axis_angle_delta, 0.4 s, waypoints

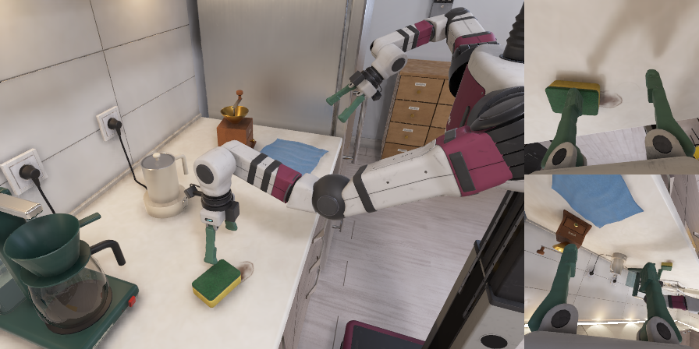R 384 -287 223, 64 27 -71, -48 87 -10, 100. L 562 212 55, 0 0 -100, 0 -100 0, 100. Camera 286 698 613, 28 -79 -55, -94 -33 0

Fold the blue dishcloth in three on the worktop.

right position: 5.2 0.5 -0.4; rotation: -0.08 -0.99 0.14 27.8
left position: 0.0 0.0 0.0
